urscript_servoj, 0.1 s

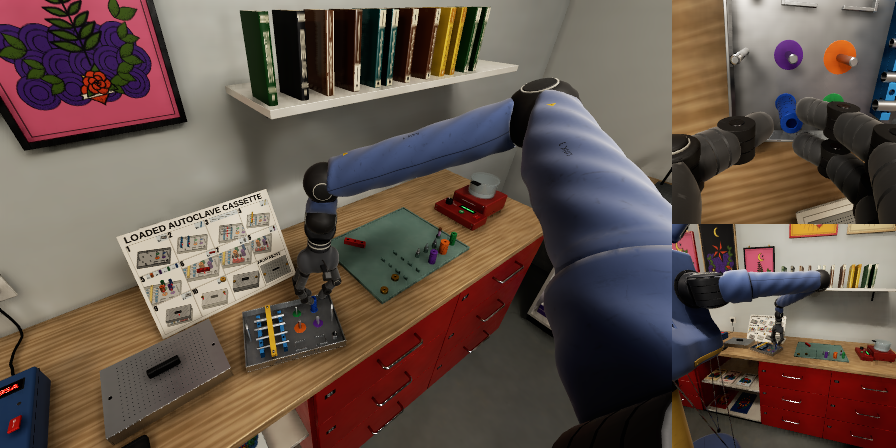R joints 101 45 -118 112 -63 0 74, 704 -239 75, 2 8 -100, 15 99 9, 15, tips 0 -20 177, 15 18 178, -15 18 178. Torso joints 784. Base. Camera 138 -43 756, 73 -34 -59, -42 -91 0
servoj([1.7632, 0.7814, -2.0614, 1.9489, -1.1075, 0.0083, 1.2836])
rq_move(229)
set_thumb([0.000, -0.020, 0.177])
set_index([0.015, 0.018, 0.178])
set_middle([-0.015, 0.018, 0.178])
set_torso([0.784])
set_base([0.000, 0.000, 0.0000])

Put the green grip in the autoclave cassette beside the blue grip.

servoj([1.8076, 0.8256, -2.0649, 1.9487, -1.1324, 0.0487, 1.2338])
rq_move(217)
set_thumb([0.000, -0.025, 0.177])
set_index([0.015, 0.023, 0.178])
set_middle([-0.015, 0.023, 0.178])
set_torso([0.783])
set_base([0.000, 0.000, -0.0001])
